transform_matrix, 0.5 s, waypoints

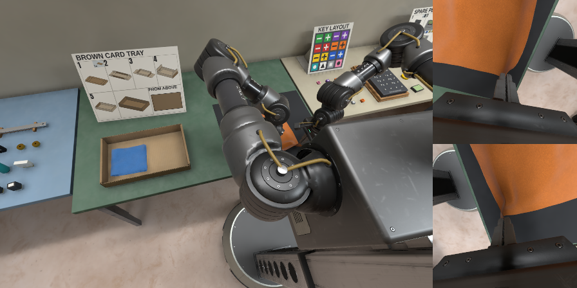R 352 -110 827, 3 1 -100, 99 10 3, 1. L 324 125 828, 3 1 -100, -99 -13 -4, 1. Base. Camera -16 389 1606, 47 -12 -88, -18 -98 4
right matrix: -0.103 0.994 0.029 0.352 0.995 0.103 0.007 -0.110 0.004 0.030 -1.000 0.827; gripper: 0.001
left matrix: 0.134 -0.990 0.034 0.324 -0.991 -0.134 0.009 0.125 -0.004 -0.035 -0.999 0.828; gripper: 0.001
base: 0.000 0.000 0.000

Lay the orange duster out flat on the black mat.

right matrix: -0.104 0.994 0.038 0.333 0.995 0.104 0.006 -0.112 0.002 0.038 -0.999 0.806
left matrix: 0.134 -0.990 0.034 0.305 -0.991 -0.134 0.000 0.124 0.004 -0.034 -0.999 0.807; gripper: 0.000
